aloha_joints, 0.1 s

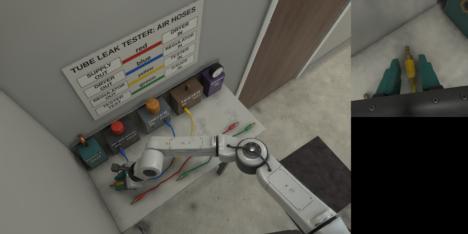R joints 8 80 -97 59 -81 40 -22, 936 389 20, 26 59 -76, 91 -41 0, 33. Torso joints 412. Camera 626 328 1041, 37 -25 -90, -58 -82 -1
[0.137, 1.398, -1.697, 1.023, -1.413, 0.703, -0.377, 0.36, 0.412]

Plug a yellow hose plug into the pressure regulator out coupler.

[0.139, 1.395, -1.694, 1.021, -1.408, 0.707, -0.392, 0.00, 0.412]
